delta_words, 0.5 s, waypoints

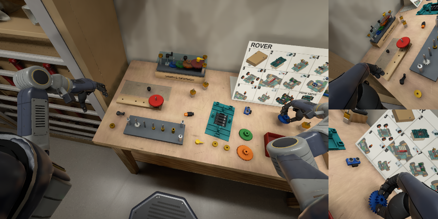R 577 620 388, 0 100 0, -11 0 99, 18, tips 15 31 123, 24 64 125, 6 64 125, -10 43 56, -22 42 50. L -294 521 405, 0 100 0, -60 0 -80, 90, tips 15 6 124, 24 -99 125, 7 -99 125, -10 -40 66, -21 -39 59. Base. Head 12 55. Camera 684, 0 82 57, 100 0 0

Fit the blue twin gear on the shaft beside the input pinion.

R left 68 up 36 near 7 tipaway 0 close 15t501516495i499493498m500490496r500500500l500500500 L right 0 tipaway 0 open 1t500500500i500499500m500500500r500500500l500499499 B500500500 E500500
